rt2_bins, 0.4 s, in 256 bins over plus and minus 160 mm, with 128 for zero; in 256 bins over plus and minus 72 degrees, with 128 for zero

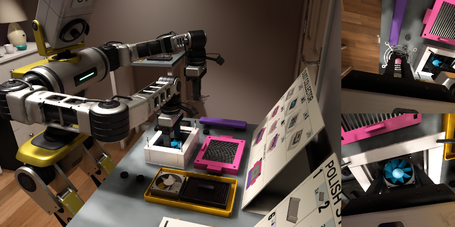R 379 52 839, 0 0 -100, 1 -100 0, 79. L 410 243 943, 0 0 -100, 1 -100 0, 16. Base. Camera 710 -734 1351, -35 83 -43, 93 36 -6

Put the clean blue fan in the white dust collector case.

0 128 128 126 128 128 128 85 128 128 128 128 128 128 231 128 128 128
